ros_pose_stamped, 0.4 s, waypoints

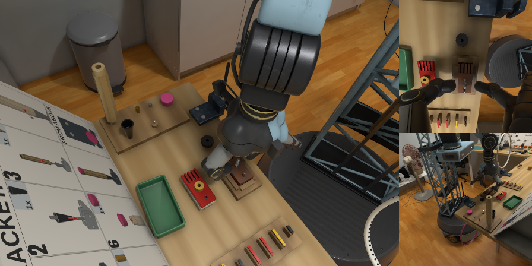R 441 -285 45, 0 0 -100, -93 37 0, 37, tips 0 -31 158, 30 125 157, 0 29 161, -30 125 157. Camera 744 -207 578, -49 -28 -83, -58 81 7
pose: {position: {x: 0.4412, y: -0.2853, z: 0.0446}, orientation: {x: 0.561, y: -0.828, z: 0.001, w: 0.003}}
gripper: {position: 0.0368}
thumb: {thumb_x: 0.0000, thumb_y: -0.0314, thumb_z: 0.1580}
index: {index_x: 0.0303, index_y: 0.1247, index_z: 0.1570}
middle: {middle_x: 0.0000, middle_y: 0.0286, middle_z: 0.1605}
ring: {ring_x: -0.0303, ring_y: 0.1251, ring_z: 0.1565}

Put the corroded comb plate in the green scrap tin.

pose: {position: {x: 0.4416, y: -0.2857, z: 0.0302}, orientation: {x: 0.564, y: -0.826, z: 0.000, w: 0.003}}
gripper: {position: 0.0365}
thumb: {thumb_x: 0.0000, thumb_y: -0.0312, thumb_z: 0.1576}
index: {index_x: 0.0303, index_y: 0.1247, index_z: 0.1567}
middle: {middle_x: 0.0000, middle_y: 0.0297, middle_z: 0.1599}
ring: {ring_x: -0.0303, ring_y: 0.1250, ring_z: 0.1566}
